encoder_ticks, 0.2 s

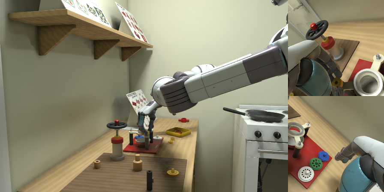R joints 79 66 -72 101 68 -49 15, 728 -358 165, 0 0 -100, 93 38 0, 119, tips 21 -14 152, 33 124 155, 9 130 154. L joints 84 7 -83 79 39 -115 127, 731 -78 122, 0 1 -100, -46 -89 -1, 18, tips 22 -38 153, 34 -77 154, 9 -75 154. Torso joints 523. Base. Camera 281 1089 457, 37 -92 -12, -93 -37 -1
2945,2797,1225,3193,2825,1495,2224,119,21,-14,152,33,124,155,9,130,154,3008,2127,1105,2950,2491,741,3496,18,22,-38,153,34,-77,154,9,-75,154,523,0,0,2048

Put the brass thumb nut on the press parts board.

2950,2784,1225,3187,2840,1492,2198,111,21,-7,153,34,125,154,9,126,154,3029,2141,1088,2977,2516,745,3497,3,23,-51,150,33,-71,153,9,-71,152,524,0,0,2048
